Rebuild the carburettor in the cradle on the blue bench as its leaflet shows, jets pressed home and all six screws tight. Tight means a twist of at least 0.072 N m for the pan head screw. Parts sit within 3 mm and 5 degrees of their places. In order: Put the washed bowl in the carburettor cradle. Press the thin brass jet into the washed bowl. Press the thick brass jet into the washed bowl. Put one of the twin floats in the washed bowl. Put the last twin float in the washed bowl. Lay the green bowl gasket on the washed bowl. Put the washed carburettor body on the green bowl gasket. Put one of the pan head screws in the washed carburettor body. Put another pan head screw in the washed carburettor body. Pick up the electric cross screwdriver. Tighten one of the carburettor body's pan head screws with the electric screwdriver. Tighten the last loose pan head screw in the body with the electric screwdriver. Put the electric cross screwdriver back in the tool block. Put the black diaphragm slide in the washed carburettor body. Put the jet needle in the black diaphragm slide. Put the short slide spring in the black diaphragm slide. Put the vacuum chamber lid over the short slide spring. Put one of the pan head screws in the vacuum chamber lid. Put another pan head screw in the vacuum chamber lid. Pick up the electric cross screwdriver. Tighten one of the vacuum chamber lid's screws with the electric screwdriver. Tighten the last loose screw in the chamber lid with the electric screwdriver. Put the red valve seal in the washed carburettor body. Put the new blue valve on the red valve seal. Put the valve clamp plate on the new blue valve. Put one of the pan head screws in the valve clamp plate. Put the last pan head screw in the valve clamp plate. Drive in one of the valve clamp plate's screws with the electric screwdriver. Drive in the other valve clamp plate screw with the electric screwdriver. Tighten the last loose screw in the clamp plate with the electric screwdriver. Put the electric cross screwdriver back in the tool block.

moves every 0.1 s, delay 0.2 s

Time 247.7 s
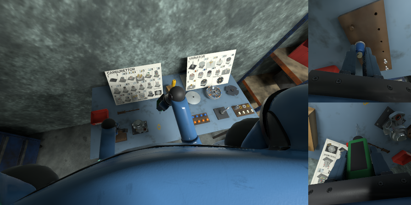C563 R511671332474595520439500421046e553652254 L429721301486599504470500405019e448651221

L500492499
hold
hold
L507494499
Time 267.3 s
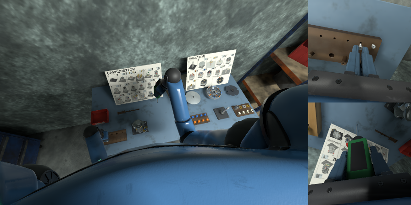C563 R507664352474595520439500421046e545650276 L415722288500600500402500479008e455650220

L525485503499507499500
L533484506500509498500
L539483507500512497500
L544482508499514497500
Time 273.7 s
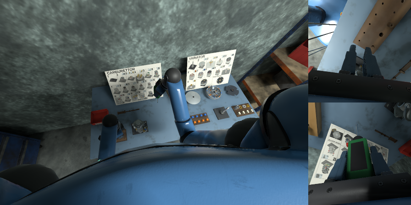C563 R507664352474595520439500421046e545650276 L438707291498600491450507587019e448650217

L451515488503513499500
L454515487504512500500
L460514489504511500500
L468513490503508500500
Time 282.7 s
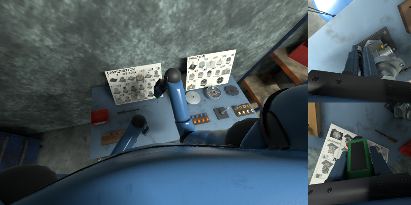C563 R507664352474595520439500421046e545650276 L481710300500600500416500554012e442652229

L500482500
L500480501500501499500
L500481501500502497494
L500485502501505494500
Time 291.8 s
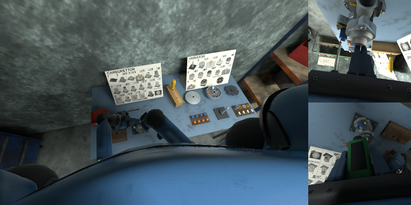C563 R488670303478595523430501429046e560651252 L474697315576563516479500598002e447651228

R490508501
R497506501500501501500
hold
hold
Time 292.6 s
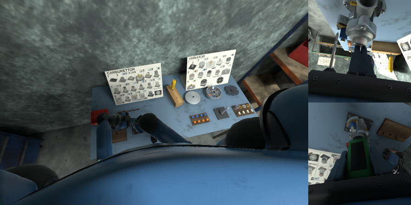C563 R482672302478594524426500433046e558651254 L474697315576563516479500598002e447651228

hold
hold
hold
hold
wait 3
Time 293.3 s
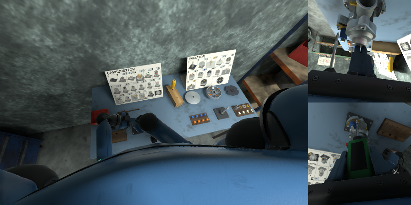C563 R482672302478594524426500433046e558651254 L474697315576563516479500598002e447651228

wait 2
R500500500
R500501500
R499503500
R499504500
R500503500
R500502500
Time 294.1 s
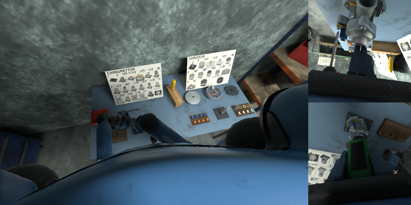C563 R482673302478594524426500433046e558651254 L474697315576563516479500598002e447651228

R500502500
R500502500
R500503501
R500505501
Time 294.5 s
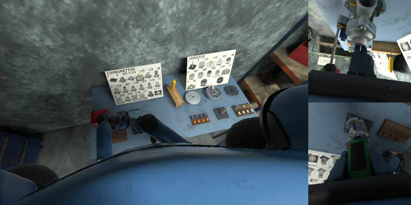C563 R482674302478595524426500433046e559651254 L474697315576563516479500598002e447651228

R501507502
R500508502
R500508502
hold
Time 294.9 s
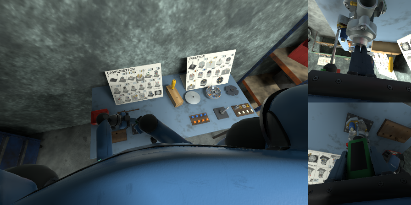C563 R482674302478594524426500433046e559651254 L474697315576563516479500598002e447651229

R500508502
hold
R500508501
hold
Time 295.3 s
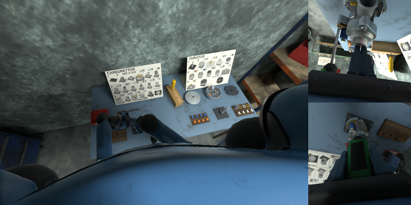C563 R482675302477594524426500433046e559651254 L474697315576563516479500598002e447651229

hold
R500508502
hold
hold
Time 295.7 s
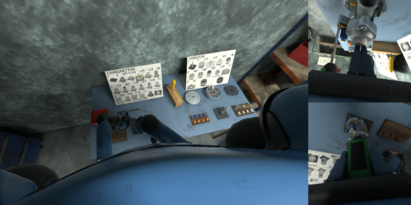C563 R482675302477594525426500433046e559651254 L474697315576563516479500598002e447651229

R500507501
hold
hold
R500507502
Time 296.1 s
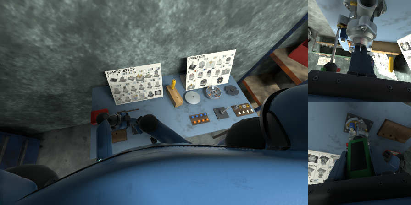C563 R482675302477594525426500433046e560651254 L474697315576563516479500598002e447651229

hold
hold
R500507501
hold
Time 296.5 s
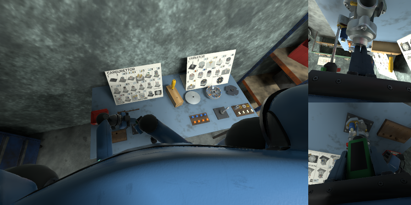C563 R482675302477594524426500433046e560651254 L474697315576563516479500598002e447651229

R500507502
R500507502
hold
R500507501
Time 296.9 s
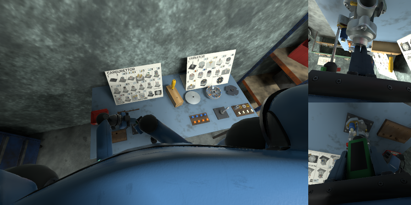C563 R482675302477594525426500433046e560651254 L474697315576563516479500598002e447651229

R500507501
hold
R500507501
hold
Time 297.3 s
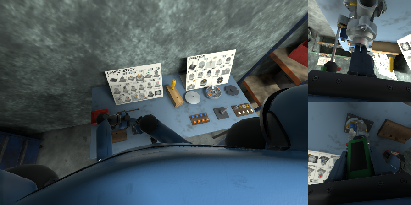C563 R482675302478594525426500433046e560651253 L474697315576563516479500598002e447651229

hold
hold
hold
hold
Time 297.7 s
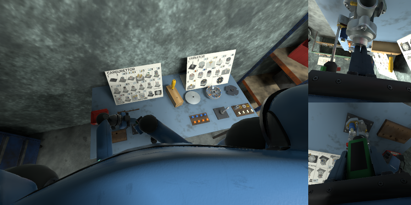C563 R482676302477594525427500432046e560651253 L474697315576563516479500598002e447651229

hold
hold
hold
hold
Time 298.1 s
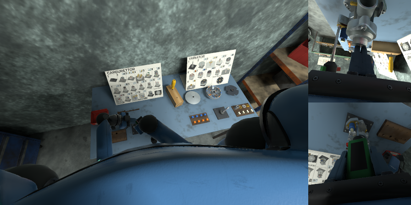C563 R482676302477594524428500431046e560651253 L474697315576563516479500598002e447651229

hold
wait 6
R500504502499500500500
R500501502499496500500
R500499502499491500500
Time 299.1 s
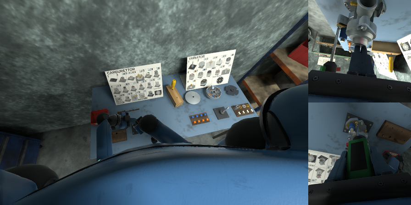C563 R482676302477594524428500430046e560651253 L474697315576563516479500598002e447651229

R501498501500488500500
R501496501500492500500
R500495501
R500494500
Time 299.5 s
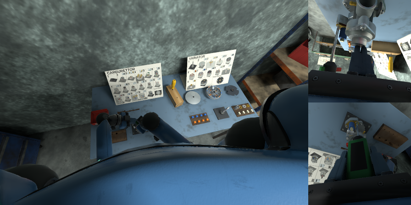C563 R482675302474594520439499421046e560651252 L474697315576563516479500598002e448651228

R500494500
R505491498501501499500
R511489498502503499500
R518489504502506498500
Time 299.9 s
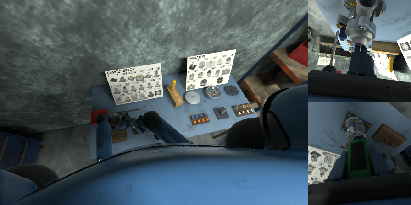C563 R483672301475595520438500421046e560651253 L474697315576563516479500598002e447651228

R520491512502509498500
R509497519501509499500
R496503521499508501500
R491508515498505502500
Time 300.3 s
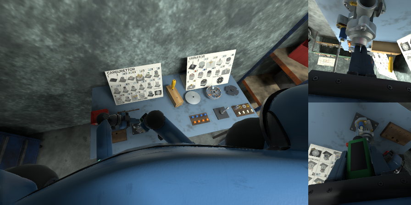C563 R489669305479595525431503428046e561651252 L474697315576563516479500598002e447651228

R492510506499502502500
R496506501499501501500
R500501499
hold
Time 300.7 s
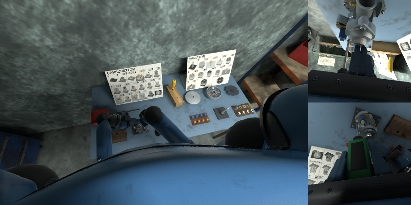C563 R487673310478595524426500432046e557651253 L474697315576563516479500598002e448651228

hold
hold
hold
hold
hold
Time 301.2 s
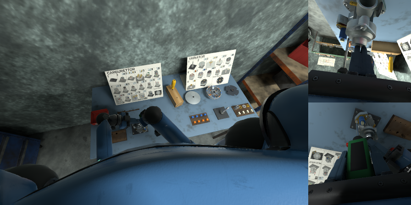C563 R487673310478595524426500432046e557651253 L474697315576563516479500598002e447651228

R500500500
R500502499
R500504499501500501500
R500504499
R500503500
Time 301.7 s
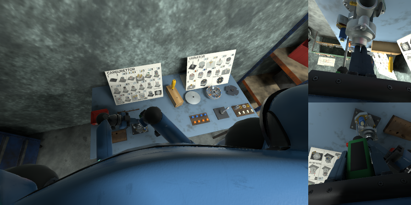C563 R487673309478595524426500432046e558651253 L474697315576563516479500598002e447651228

R500502500
R500502500
R500502500
R499504501
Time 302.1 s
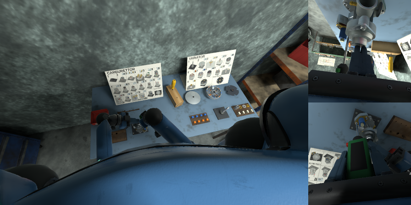C563 R487675309478594524426500432046e559651252 L474697315576563516479500598002e447651228

R499505501
R499507501
hold
hold
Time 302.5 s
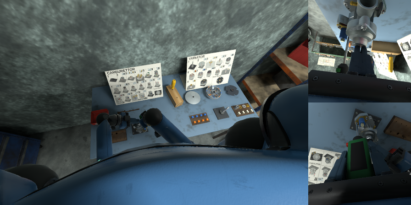C563 R487675309478594525426500432046e559651252 L474697315576563516479500598002e447651229

hold
R500507501
hold
hold
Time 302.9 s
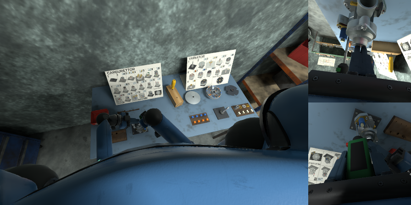C563 R487675309477594525427500432046e559651252 L474697315576563516479500598002e447651229

hold
hold
hold
hold
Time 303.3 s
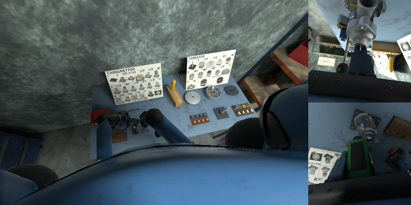C563 R487675309477594525427500432046e559651252 L474697315576563516479500598002e447651229

hold
R500507502499501500500
R500507502
hold
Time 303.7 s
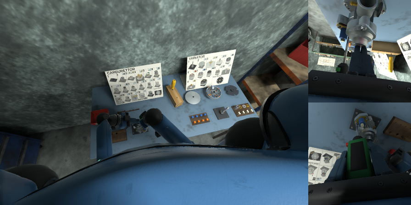C563 R486676309477594524428500431046e559651252 L474697315576563516479500598002e447651229

hold
hold
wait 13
R500504502499500500500
R500501502499497500500
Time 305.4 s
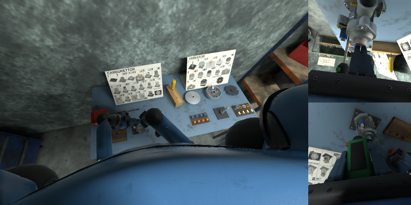C563 R486676309477594524428500430046e559651252 L474697315576563516479500598002e447651229

R500500501499492500500
R500499501500489500500
R501497500500493500500 L500503499
R501495500 L500501499
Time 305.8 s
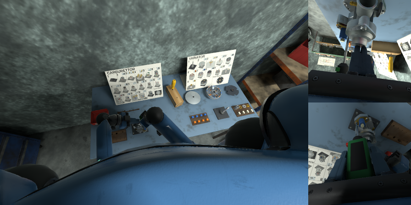C563 R487675309474594520437500422046e559651251 L474697315576563516479500598002e447651228

R500494500 L499499498
R500492500 L499496499
R503487503 L499492499
R507483508500501500500 L500489499
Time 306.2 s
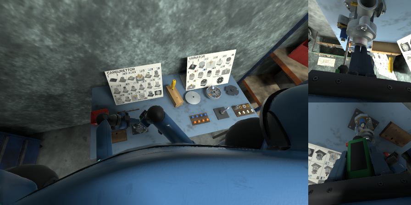C563 R487674309474594520439500421046e559651251 L474696314575564516479500598002e448651228

R516487516500504500500 L501486500
R525493525500506500500 L501483501
R531498531500507500500 L501483500
R534501535500508499500 L501486499
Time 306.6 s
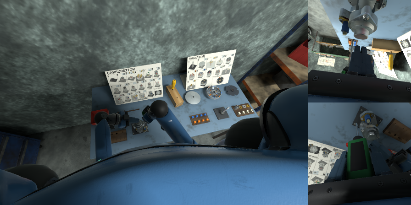C563 R492668315475595521436500423046e556652253 L474691315575564516479500598002e448651227

R535502536500509499500 L501492499
R535502536500510499500
R535503536500510499500
R535503537500510499500
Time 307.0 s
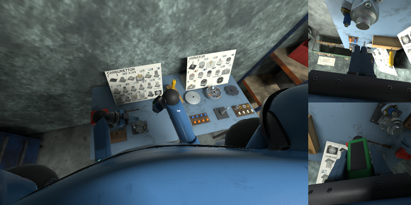C563 R507669330478595523427499432046e553652254 L474686314575564516479500598002e448651227

R536502538501510499500
R536501537501510500500
R536501537501510500500 L500500500
R536501537501510500500
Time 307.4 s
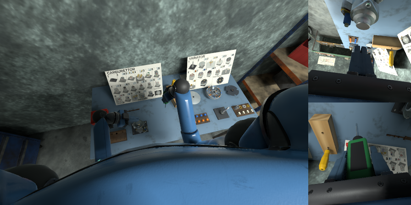C563 R523670347482595526417499444046e550652262 L474686314575564516479500598002e448651227

R535502536501509500500
R532504534501508499500
R527506529501507499500
R522507524501506500500
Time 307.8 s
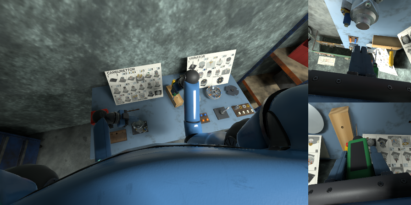C563 R540672365486595529410499457046e551650275 L474686314575564516479500598002e448651227

R515510516
R508511508501502500500
R503507503
hold
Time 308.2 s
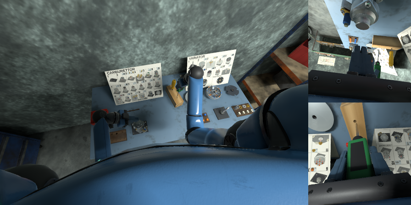C563 R547676373487594530407499463046e552649280 L474686314575564516479500598002e447651227

hold
hold
hold
R501501500
R502504499499500500500
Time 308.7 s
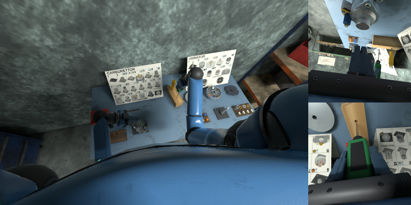C563 R547677373488594531407500463046e552649280 L474686314575564516479500598002e448651227

R501505499
R500504499
R500505499
R500506499
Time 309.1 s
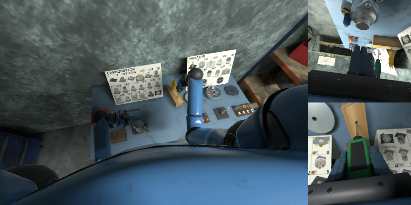C563 R548679373488595530407499463046e552649280 L474686314575564516479500598002e448651227

R500508500
R500512500
R500517500
R500520500
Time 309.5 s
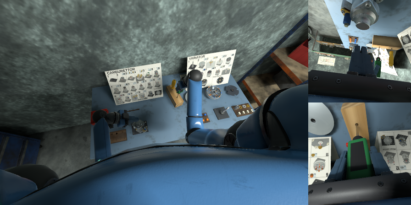C563 R548684373488595530407499463046e552649278 L474686314575564516479500598002e448651227

R501519499
R501517498
R500512499501500500500
R500508499
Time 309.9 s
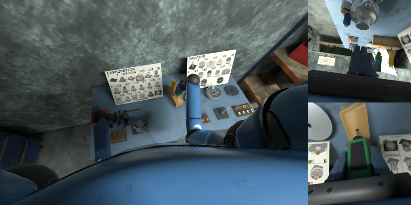C563 R548692373487595529407499463046e552650277 L474686314575564516479500598002e448651227

R500503500
hold
hold
hold
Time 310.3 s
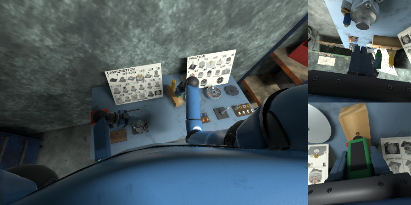C563 R548696373487595530407499463046e552650276 L474686314575564516479500598002e448651227

hold
R501499499
R501498499
hold
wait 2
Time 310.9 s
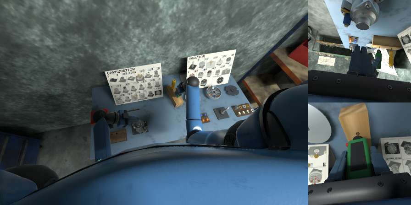C563 R548696373487595530407499463046e552650276 L474686314575564516479500598002e448651227

R500500500500500500524 L500500500500500500540
L500500500500500500540
R500499499 L500499500500500500540
L500499500500500500540
L500500500500500500540
L500500499500500500540
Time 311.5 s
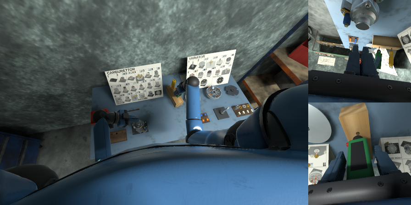C563 R548696373487594530407499463070e552650276 L474686314575564516479500598016e448651227

hold
hold
hold
hold
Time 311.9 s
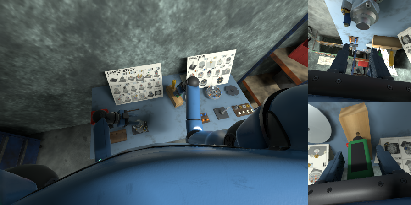C563 R548696373487594530407499463070e552650276 L474686314575564516479500598059e448651227

R501496499
R502488497
R502481494
R503475492
